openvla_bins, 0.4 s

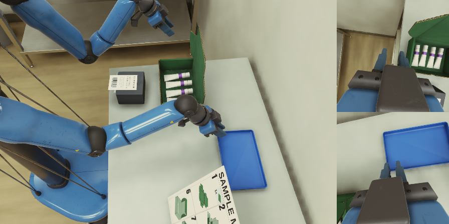R 197 71 992, 63 40 66, 7 82 -57, 19. L 7 -353 1127, 57 36 73, 7 87 -48, 34. Base. Camera 1827, 0 -52 -86

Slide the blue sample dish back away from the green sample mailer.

166 124 155 131 134 125 59 128 128 128 128 128 128 93 128 128 128
